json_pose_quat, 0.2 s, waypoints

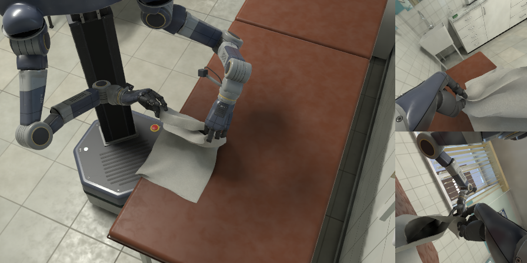R 311 126 875, 82 42 -39, 8 59 81, 0, tips 20 57 118, 21 74 125, 5 40 122, -13 53 121, -28 103 103. L 464 253 900, -10 -10 -99, -73 68 1, 4, tips 12 -38 122, 22 -49 125, 4 -65 124, -13 -47 122, -27 -49 109. Camera 1214 -85 2073, -53 21 -82, 36 93 0
{"right": {"position": [0.311, 0.126, 0.875], "rotation": [0.400, 0.245, 0.796, 0.384], "gripper": 0.000, "thumb": [0.020, 0.057, 0.118], "index": [0.021, 0.074, 0.125], "middle": [0.005, 0.040, 0.122], "ring": [-0.013, 0.053, 0.121], "little": [-0.028, 0.103, 0.103]}, "left": {"position": [0.464, 0.253, 0.900], "rotation": [0.067, 0.398, -0.915, 0.026], "gripper": 0.004, "thumb": [0.012, -0.038, 0.122], "index": [0.022, -0.049, 0.125], "middle": [0.004, -0.065, 0.124], "ring": [-0.013, -0.047, 0.122], "little": [-0.027, -0.049, 0.109]}}

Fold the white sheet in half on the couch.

{"right": {"position": [0.329, 0.108, 0.851], "rotation": [0.441, 0.221, 0.794, 0.355], "thumb": [0.016, 0.056, 0.119], "index": [0.021, 0.070, 0.124], "middle": [0.004, 0.041, 0.123]}, "left": {"position": [0.483, 0.234, 0.872], "rotation": [0.064, 0.398, -0.915, 0.027], "gripper": 0.000, "thumb": [0.018, -0.058, 0.114], "index": [0.019, -0.032, 0.118], "middle": [0.004, -0.061, 0.123], "ring": [-0.013, -0.048, 0.122], "little": [-0.028, -0.050, 0.109]}}
